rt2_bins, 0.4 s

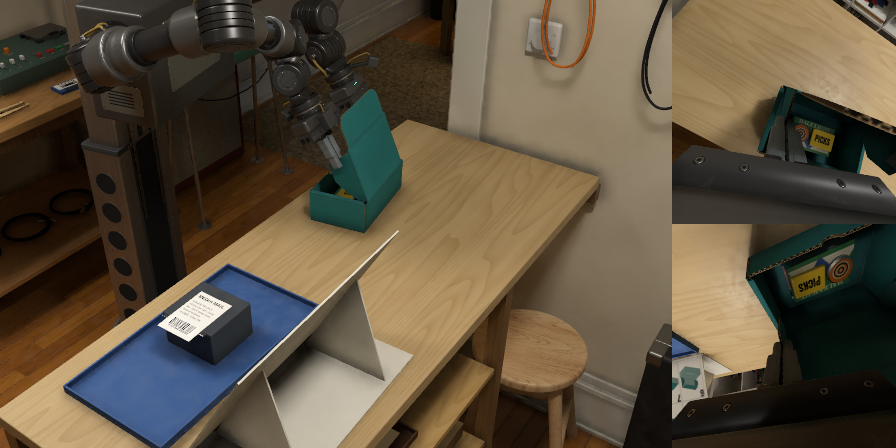R 545 -104 1009, 51 -3 -86, 14 99 5, 2. L 543 78 1007, 52 1 -86, 11 -99 5, 2. Base. Camera 1173 -1489 1879, -34 75 -56, 91 41 -1

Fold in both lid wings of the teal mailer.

0 119 129 118 127 99 127 255 120 129 117 127 98 128 255 128 128 128
